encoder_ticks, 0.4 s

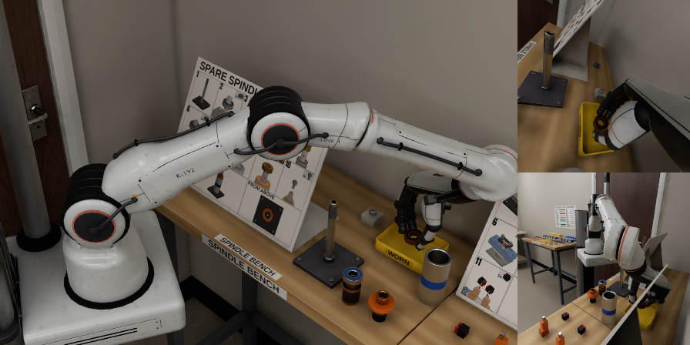R joints 14 57 56 3 105 -146, 701 -34 59, -10 3 -99, -4 100 4, 31, tips 21 38 177, 34 90 178, 8 90 178, -15 61 80, -31 59 72. Torso joints 579. Base. Camera 23 -1036 1078, 25 76 -60, 95 -31 1
2210,2691,2680,2080,3241,386,31,21,38,177,34,90,178,8,90,178,-15,61,80,-31,59,72,579,0,0,2048

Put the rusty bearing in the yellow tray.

2210,2694,2685,2081,3234,317,16,23,56,172,32,83,176,8,81,175,-15,61,80,-30,59,72,579,0,0,2048
